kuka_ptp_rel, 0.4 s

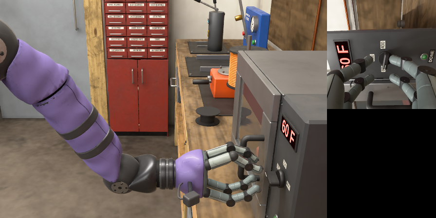R joints -49 41 -12 110 -135 63 -15, 670 296 1079, 100 0 0, 0 0 -100, 27, tips 18 -21 147, 18 21 146, -18 22 146, -18 -21 146. Torso joints 537. Camera 504 -306 1456, -1 93 -37, 100 1 0

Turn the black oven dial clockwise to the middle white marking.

PTP_REL {A1 0.30, A2 0.40, A3 0.08, A4 -0.42, A5 -0.19, A6 -0.06, A7 0.58}
GRIP(27.0)
